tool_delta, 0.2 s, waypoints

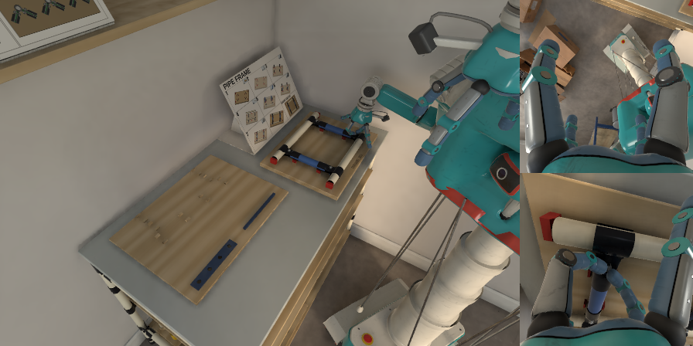R 393 766 1016, -6 100 4, -92 -4 -40, 5, tips 0 -8 110, 94 0 111, 0 10 111, -96 0 108. L 248 225 291, 0 100 0, -45 0 89, 126, tips 0 73 123, 73 0 123, 0 -73 123, -73 0 123. Base. Camera 1616, 0 70 72, 100 0 0

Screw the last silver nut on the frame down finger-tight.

R501501498500500535501t500498503i503500498m500499499r501500500 L500501500500500500500 B500500500
